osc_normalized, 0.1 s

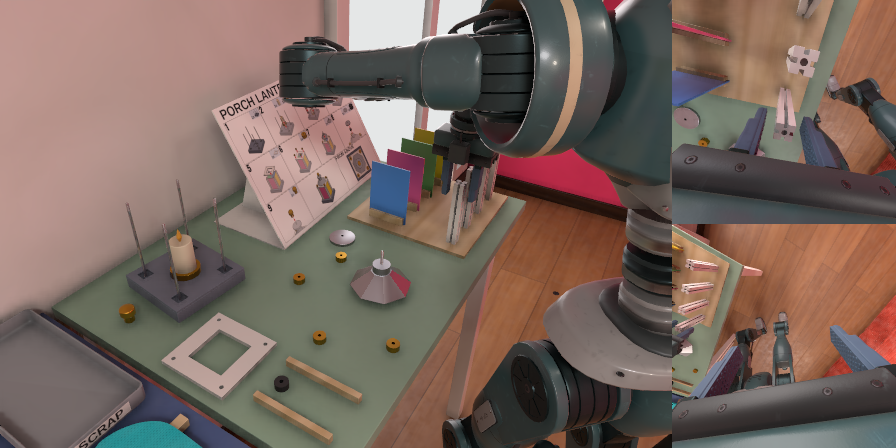R 357 -215 383, 0 0 -100, 0 -100 0, 110. L 356 135 118, 0 0 -100, -66 -75 0, 43. Base. Camera -458 493 614, 82 -12 -55, -15 -99 0

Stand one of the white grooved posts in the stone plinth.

[0.000, 0.000, 0.000, 0.000, 0.000, 0.000, -1.00, -0.002, 0.000, -0.011, 0.000, 0.000, 0.000, 0.31, 0.000, 0.000, 0.000]
